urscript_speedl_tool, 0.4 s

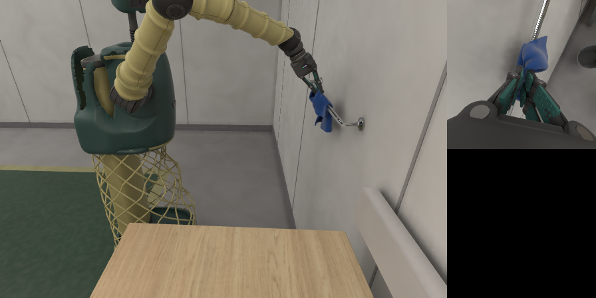R 376 310 1103, 57 82 -4, -82 57 6, 7. Camera 1537, -1 46 89, 100 2 0

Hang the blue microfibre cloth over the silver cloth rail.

speedl(in_tool([0.002, 0.024, 0.003, 0.00, 0.00, 0.00]), a=5)
rq_move(245)
